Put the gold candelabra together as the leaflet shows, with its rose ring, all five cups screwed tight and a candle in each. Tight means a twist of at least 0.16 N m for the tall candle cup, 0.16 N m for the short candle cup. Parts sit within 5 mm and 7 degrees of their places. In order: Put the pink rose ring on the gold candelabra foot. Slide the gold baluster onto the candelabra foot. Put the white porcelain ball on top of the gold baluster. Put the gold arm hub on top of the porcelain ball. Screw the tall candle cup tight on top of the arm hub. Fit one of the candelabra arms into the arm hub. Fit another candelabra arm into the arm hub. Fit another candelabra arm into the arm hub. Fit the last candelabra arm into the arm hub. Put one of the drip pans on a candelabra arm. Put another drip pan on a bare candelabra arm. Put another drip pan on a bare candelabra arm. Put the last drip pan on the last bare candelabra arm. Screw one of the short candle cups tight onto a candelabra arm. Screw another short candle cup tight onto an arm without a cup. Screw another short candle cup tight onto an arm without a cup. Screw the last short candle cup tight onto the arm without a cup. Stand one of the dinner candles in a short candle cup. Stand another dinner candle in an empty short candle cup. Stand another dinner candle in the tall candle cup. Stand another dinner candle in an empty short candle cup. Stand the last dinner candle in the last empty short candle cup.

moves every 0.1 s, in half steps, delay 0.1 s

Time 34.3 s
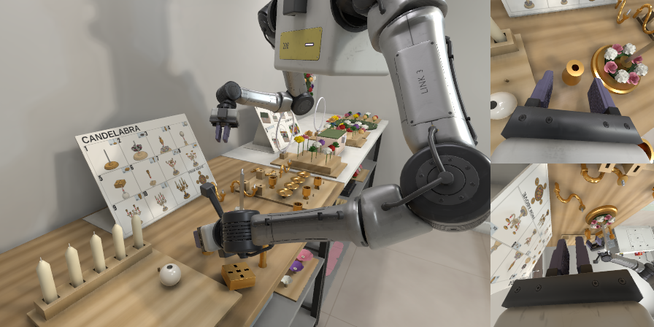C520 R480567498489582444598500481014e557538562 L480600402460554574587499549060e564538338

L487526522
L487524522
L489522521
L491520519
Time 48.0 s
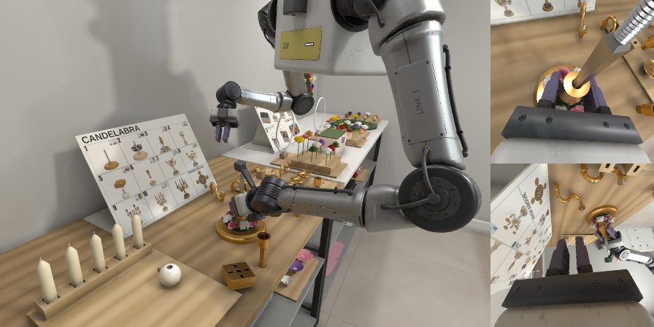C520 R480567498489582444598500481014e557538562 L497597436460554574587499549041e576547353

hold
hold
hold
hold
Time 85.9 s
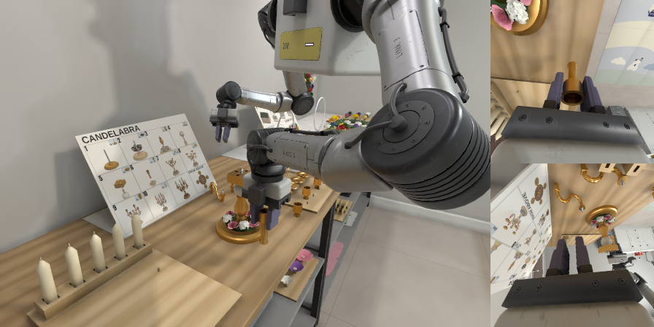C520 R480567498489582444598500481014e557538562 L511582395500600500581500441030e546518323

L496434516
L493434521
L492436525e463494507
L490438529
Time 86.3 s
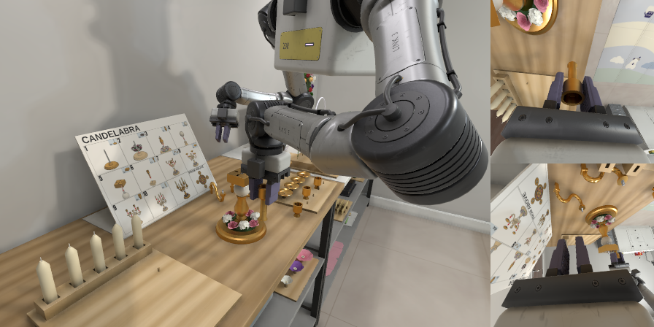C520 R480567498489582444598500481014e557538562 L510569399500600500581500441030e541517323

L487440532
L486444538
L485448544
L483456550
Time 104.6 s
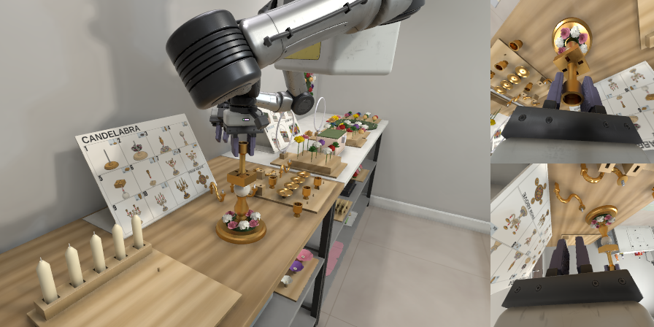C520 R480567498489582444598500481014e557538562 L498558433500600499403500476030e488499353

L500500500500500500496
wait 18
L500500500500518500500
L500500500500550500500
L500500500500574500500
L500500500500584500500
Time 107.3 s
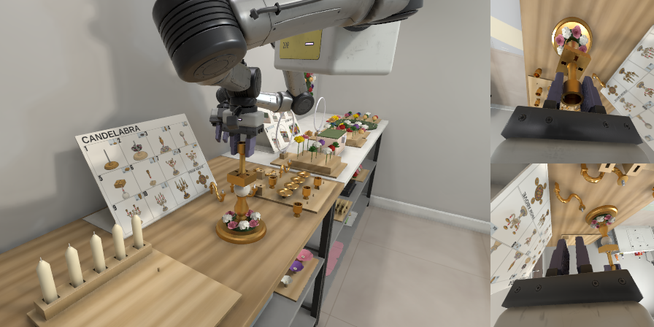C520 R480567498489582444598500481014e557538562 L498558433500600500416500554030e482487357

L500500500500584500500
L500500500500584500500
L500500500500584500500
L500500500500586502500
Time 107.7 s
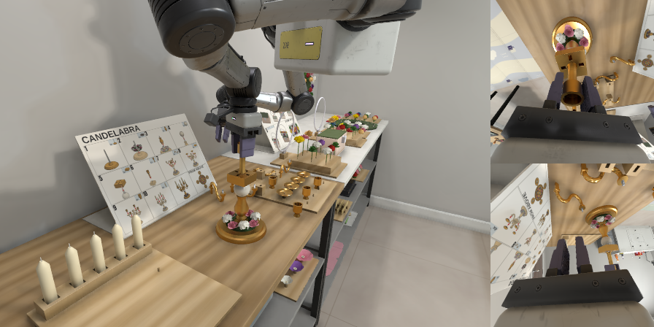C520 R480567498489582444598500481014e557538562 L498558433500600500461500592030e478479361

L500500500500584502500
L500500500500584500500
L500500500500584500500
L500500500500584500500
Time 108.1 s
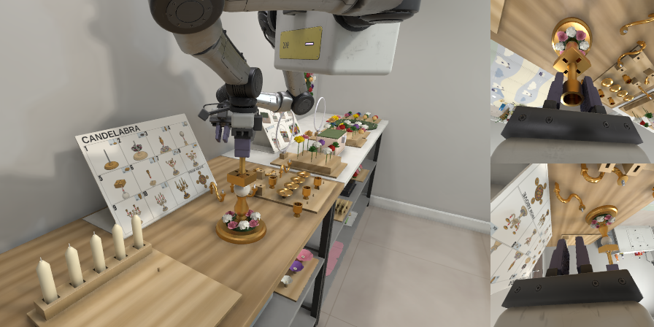C520 R480567498489582444598500481014e557538562 L498558433500600500520500598030e475470366

L500500500500584500500
L500500500500584500500
L500500500500586500500
L500500500500586500500
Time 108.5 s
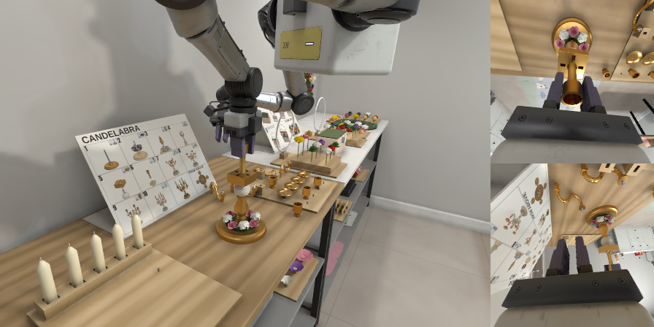C520 R480567498489582444598500481014e557538562 L498558433500600501572499570030e473461374

L500500500500584500500
L500500500500566500500
L500500500500534500500
hold
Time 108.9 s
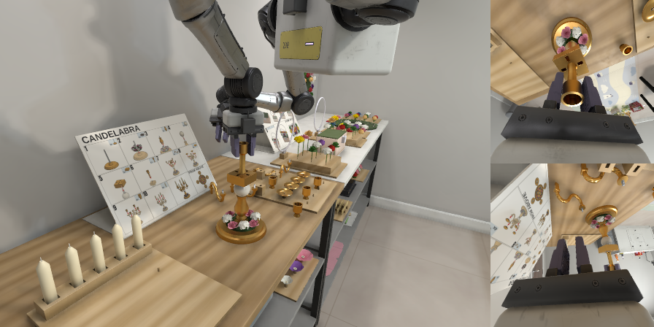C520 R480567498489582444598500481014e557538562 L498558433501600501597499525030e472454381

hold
L500500500500500500516
hold
hold
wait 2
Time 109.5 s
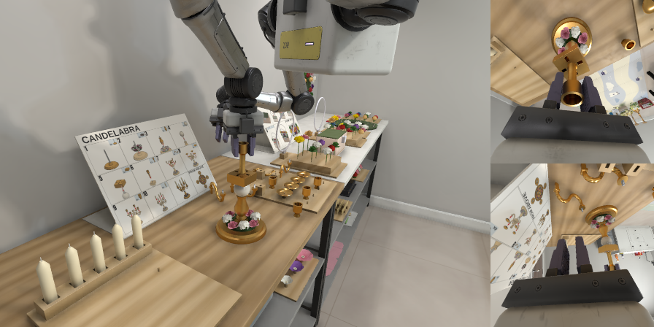C520 R480567498489582444598500481014e557538562 L498558433501600501597499524034e472454381

hold
hold
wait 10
L500500500500486500500
L500500500500462500500
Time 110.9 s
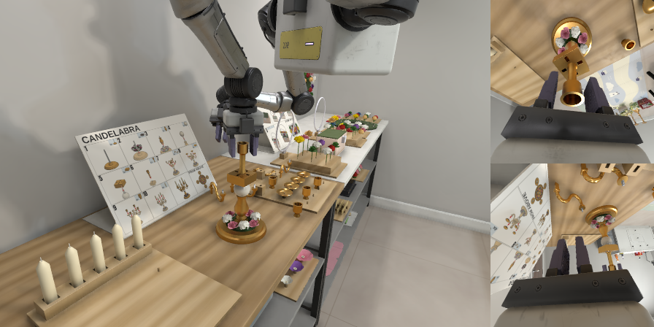C520 R480567498489582444598500481014e557538562 L498558433501600501597499524046e472455380

L500500500500442500500
L500500500500434500500
L500500500500434500500
L500500500500434500500
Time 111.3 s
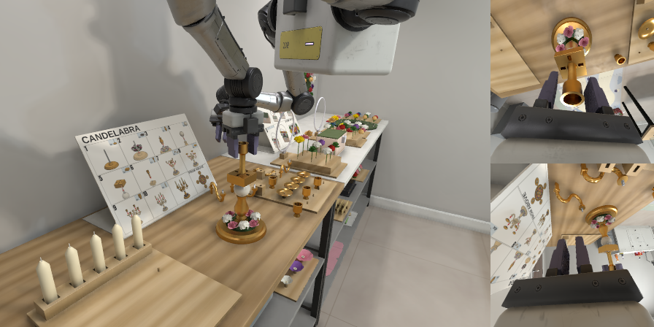C520 R480567498489582444598500481014e557538562 L498558433500600501580499560046e473461374

L500500500500436500500
L502500500500436500500
L502500500500434500500
L500500500500434500500
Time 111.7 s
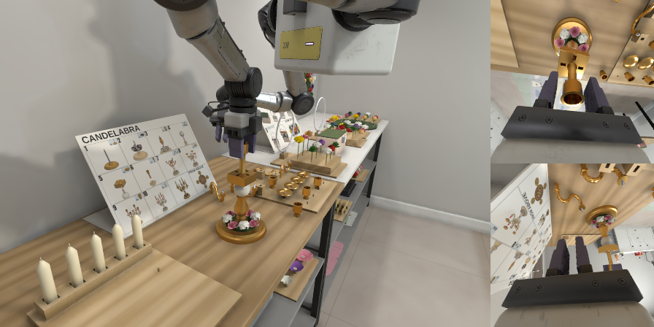C520 R480567498489582444598500481014e557538562 L499558433500600501544499590046e475468368

L498502502500434500500
L498500502500436500500
L500500500500436500500
L500500498500436500500
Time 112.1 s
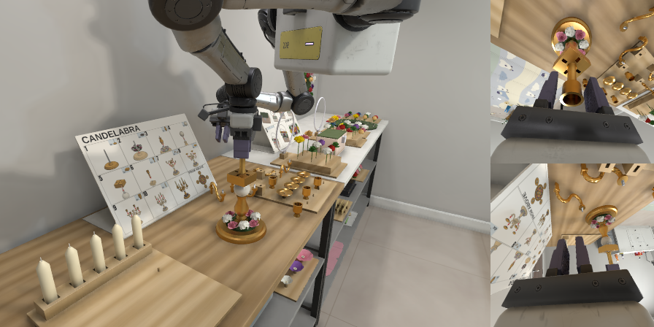C520 R480567498489582444598500481014e557538562 L498558434500600501499499600046e477475363

L500502500500434500500
L500500500500434500500
L500500500500434500500
L500500498500434500500
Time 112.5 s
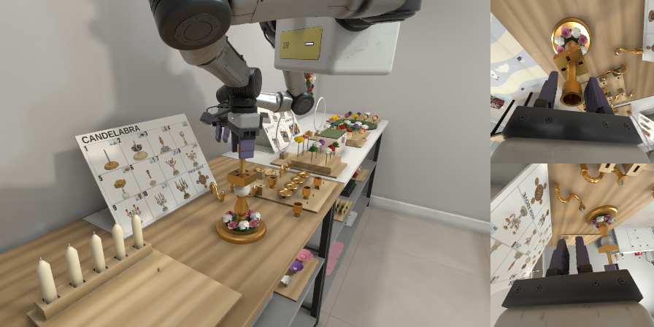C520 R480567498489582444598500481014e557538562 L498558433500600501454499589046e480482359

L502502500498436500500
L502500500498436500500
L500500502500434500500
L500500500500434500500
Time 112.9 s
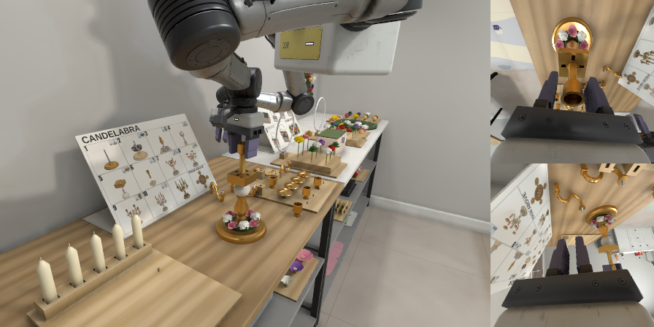C520 R480567498489582444598500481014e557538562 L499558433500600500419500559046e483489356

L500500500500436502500
L500500500500436500500
L500500500500434500500
L500502500500434500500
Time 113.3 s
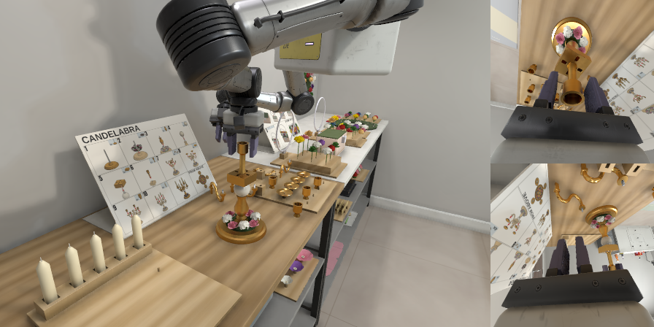C520 R480567498489582444598500481014e557538562 L499558433500600500401500517046e486495354

L500502500500434500500
L500500500500448500500
hold
L500500500500494500500
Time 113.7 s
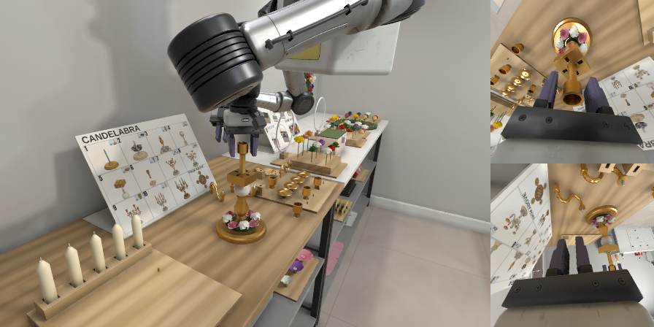C520 R480567498490582444598500481014e557538562 L499558433500600500403500477046e489501353

hold
L500500500
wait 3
L500500500500500500496
hold
hold
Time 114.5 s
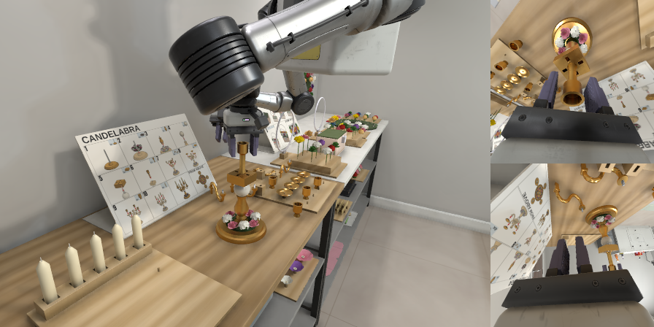C520 R480567498489582444598500481014e557538562 L499558433500600500403500476045e489501353

L500500500500500500496
hold
L500500500500500500496
hold
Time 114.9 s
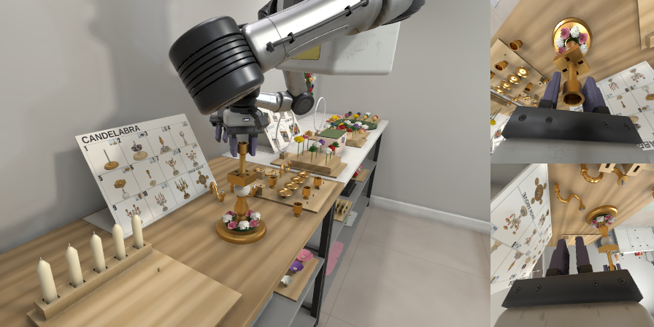C520 R480567498489582444598500481014e557538562 L498558433500600500403500476034e489501353

L500500500500500500496
hold
L500500500500500500496
hold
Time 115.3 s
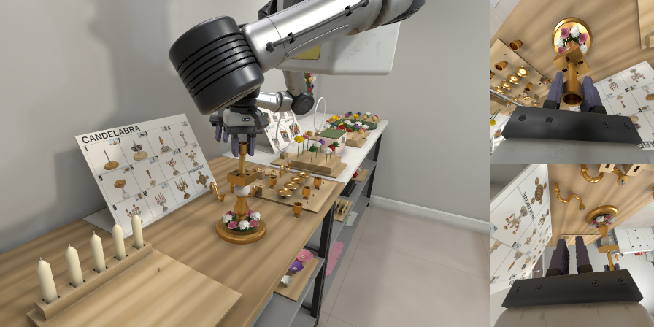C520 R480567498489582444598500481014e557538562 L498558433500600500403500476030e489501353

L500500500500500500496
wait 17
L500500500500518500500
L500500500500550500500
L500500500500574500500
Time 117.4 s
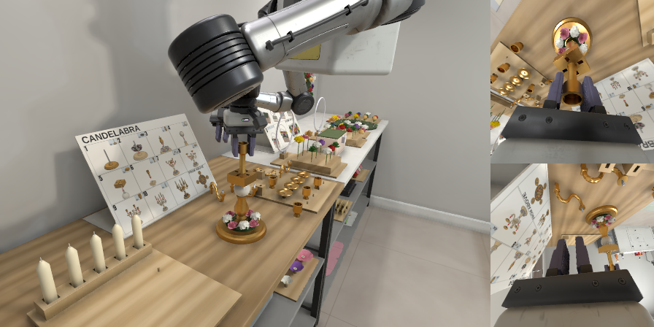C520 R480567498489582444598500481014e557538562 L498558433500600500400500491030e488499353

L500500500500584500500
L500500500500584500500
L500500500500584502500
L500500500500584502500
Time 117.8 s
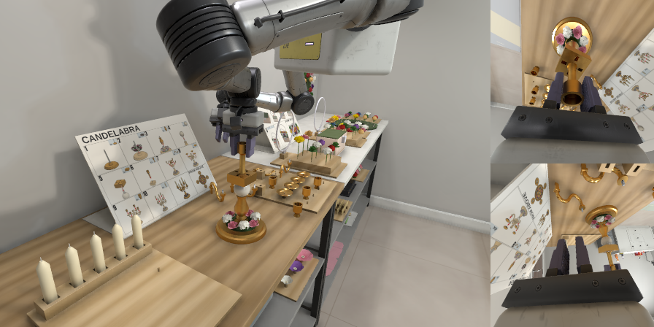C520 R480567498489582444598500481014e557538562 L498558433500600500412500548030e484491356

L500500500500586500500
L500500500500584500500
L500500500500584500500
L500500500500584500500
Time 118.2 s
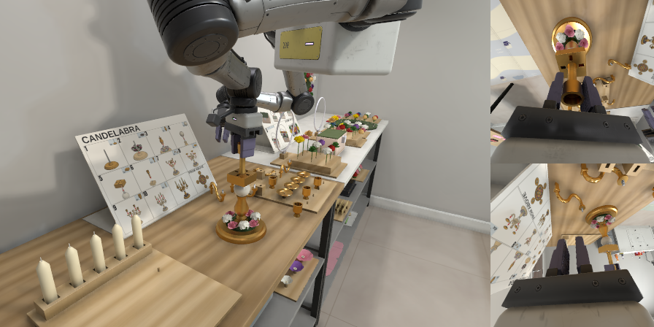C520 R480567498489582444598500481014e557538562 L498558433500600500455500589030e480482359

L500500500500584500500
L500500500500584500500
L500500500500586500500
L500500500500584500500
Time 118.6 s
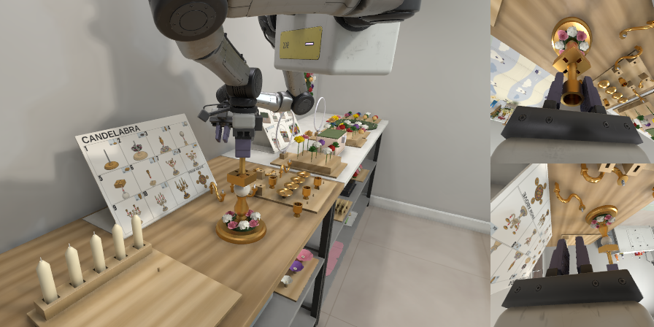C520 R480567498489582444598500481014e557538562 L498558433500600501513499599030e477474364

L500500500500584500500
L500500500500584500500
L500500500500584500500
L500500500500584500500
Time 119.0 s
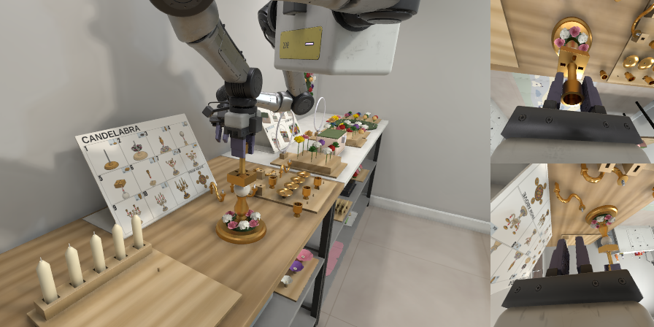C520 R480567498489582444598500481014e557538562 L498558433500600501566499575030e474465371

L500500500500586500500
L500500500500586500500
L500500500500566500500
L500500500500534500500
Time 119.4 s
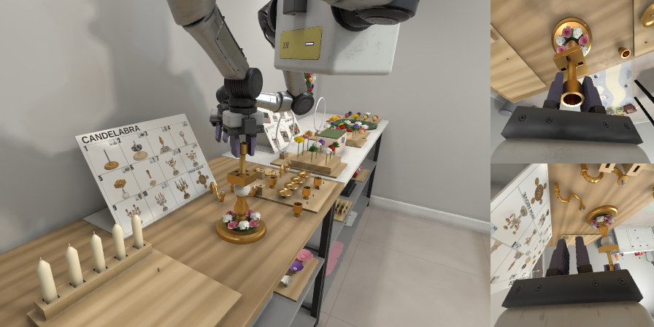C520 R480567498489582444598500481014e557538562 L498558433501600500596499528030e472457379

hold
hold
L500500500500500500516
hold
hold
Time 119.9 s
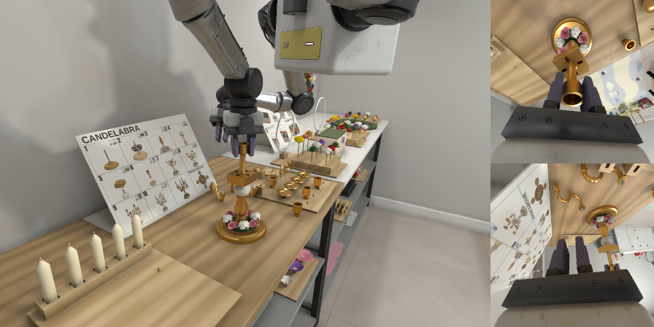C520 R480567498489582444598500481014e557538562 L498558433501600500597499524031e472456379

hold
hold
hold
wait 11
L500500500500486500500
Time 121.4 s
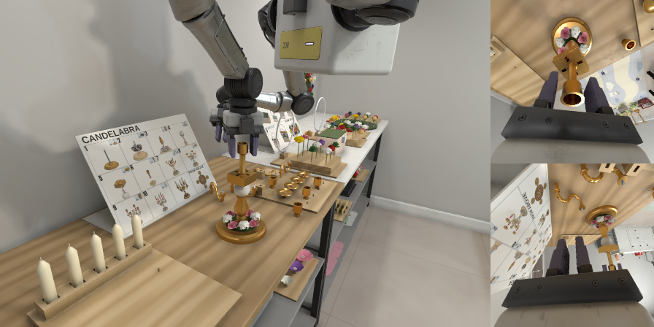C520 R480567498489582444598500481014e557538562 L498558433501600500597499524046e472456379

L500500500500462500500
L500500500500442500500
L500500500500434500500
L500500500500434500500
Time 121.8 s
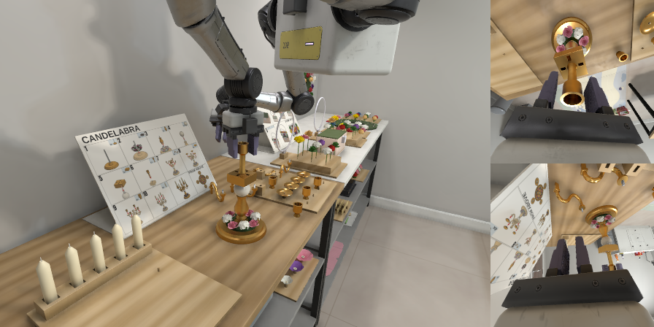C520 R480567498489582444598500481014e557538562 L498558433501600500583499556046e473461374

L500500500500434500500
L500500500500434500500
L500500500500436500500
L500500500500436500500
